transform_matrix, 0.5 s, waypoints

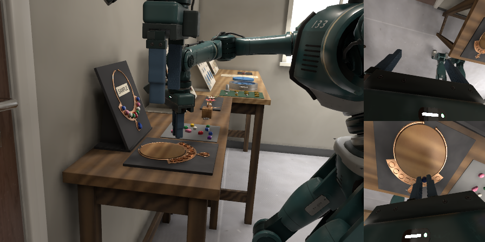R 462 22 62, -1 -1 -100, 52 -85 0, 12. L 412 435 263, 0 0 -100, 0 -100 0, 110. Base. Camera 309 927 349, 15 -95 -26, -99 -17 4
right matrix: 0.852 0.524 -0.007 0.462 0.524 -0.852 -0.008 0.022 -0.010 0.003 -1.000 0.062; gripper: 0.012
left matrix: 1.000 0.001 0.000 0.412 0.001 -1.000 0.001 0.435 0.000 -0.001 -1.000 0.263; gripper: 0.110
base: 0.000 0.000 0.000

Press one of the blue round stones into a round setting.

right matrix: 0.851 0.525 -0.003 0.458 0.525 -0.851 -0.004 0.111 -0.005 0.002 -1.000 0.047; gripper: 0.007
left matrix: 1.000 0.001 0.001 0.412 0.001 -1.000 0.000 0.435 0.001 0.000 -1.000 0.263
